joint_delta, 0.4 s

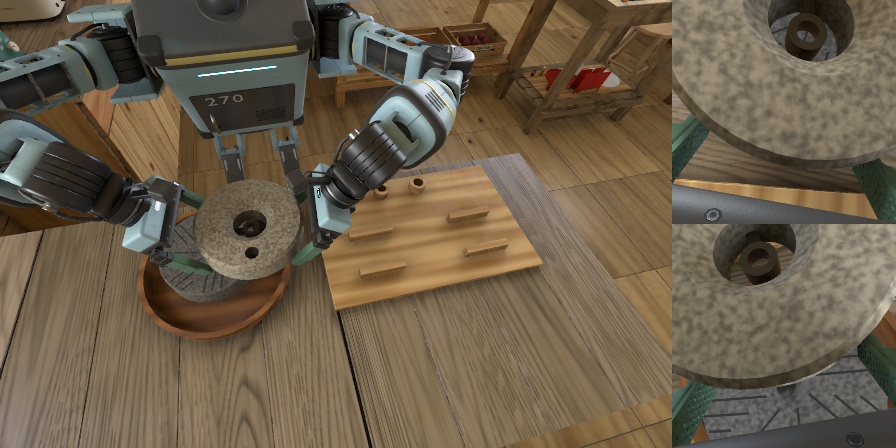R joints 134 42 -96 96 120 -63 148, 548 -104 145, 7 56 -82, 99 -13 0, 110. L joints 128 30 -89 81 -57 72 -48, 566 51 140, -8 -57 -82, -99 12 0, 110. Torso joints 386. Base. Camera 877 26 634, -52 16 -84, 26 97 3

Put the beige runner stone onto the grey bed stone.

R522539493521525501477500 L509461510500500473536500 T495 B500500500
